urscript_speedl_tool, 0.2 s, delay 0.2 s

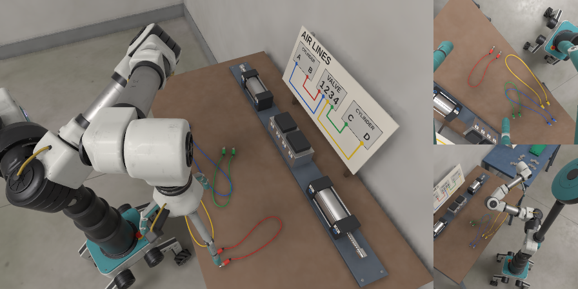R -84 596 208, 0 100 0, -63 0 78, 175, tips 0 -96 200, 83 48 200, -83 48 200. Base. Camera 968, -3 82 57, 100 4 0

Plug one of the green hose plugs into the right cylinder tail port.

speedl(in_tool([0.002, -0.001, -0.001, 0.00, 0.00, 0.00]), a=5)
rq_move(0)
set_thumb([0.000, 0.000, 0.000])
set_index([0.000, 0.000, 0.000])
set_middle([0.000, 0.000, 0.000])
set_base([0.070, 0.153, 0.38])
